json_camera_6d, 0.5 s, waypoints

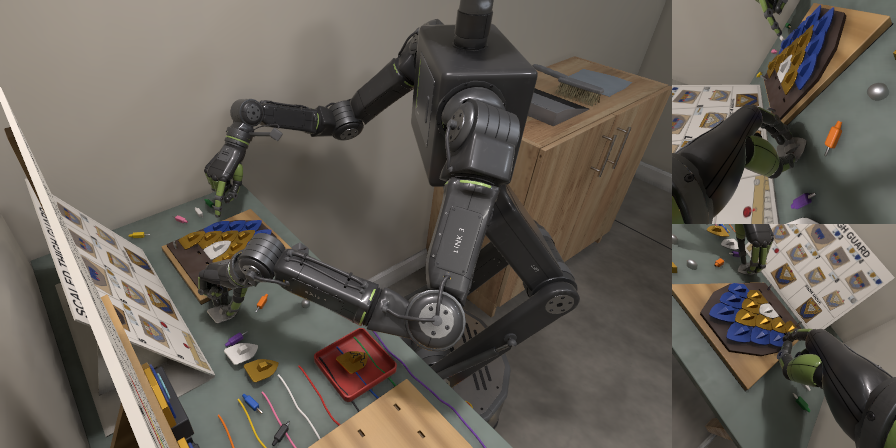R -264 -58 1199, -4 83 55, -49 47 -73, 0, tips 33 78 94, 29 110 121, 5 40 64, -10 37 59, -22 38 55. L -222 163 961, -23 84 49, 63 52 -58, 20, tips 15 -29 124, 24 -65 125, 7 -65 125, -10 -40 66, -21 -39 59. Base. Camera 753, -2 -78 -63
{"right": {"position": [-0.264, -0.058, 1.199], "rotation": [0.868, 0.300, -0.395, -0.495, 0.466, -0.734], "gripper": 0.000, "thumb": [0.033, 0.078, 0.094], "index": [0.029, 0.110, 0.121], "middle": [0.005, 0.040, 0.064], "ring": [-0.010, 0.037, 0.059], "little": [-0.022, 0.038, 0.055]}, "left": {"position": [-0.222, 0.163, 0.961], "rotation": [0.740, -0.175, 0.650, 0.631, 0.515, -0.580], "gripper": 0.020, "thumb": [0.015, -0.029, 0.124], "index": [0.024, -0.065, 0.125], "middle": [0.007, -0.065, 0.125], "ring": [-0.010, -0.040, 0.066], "little": [-0.021, -0.039, 0.059]}, "base": [0.000, 0.000, 0.000]}

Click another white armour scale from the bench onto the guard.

{"right": {"position": [-0.264, -0.059, 1.199], "rotation": [0.868, 0.300, -0.395, -0.495, 0.465, -0.734], "gripper": 0.000, "thumb": [0.033, 0.078, 0.094], "index": [0.029, 0.109, 0.121], "middle": [0.005, 0.040, 0.064], "ring": [-0.010, 0.037, 0.060], "little": [-0.022, 0.037, 0.055]}, "left": {"position": [-0.222, 0.165, 0.962], "rotation": [0.741, -0.172, 0.649, 0.629, 0.515, -0.582], "gripper": 0.012, "thumb": [0.015, -0.033, 0.124], "index": [0.024, -0.060, 0.125], "middle": [0.007, -0.061, 0.125], "ring": [-0.010, -0.041, 0.066], "little": [-0.022, -0.039, 0.059]}, "base": [0.001, 0.000, 0.000]}
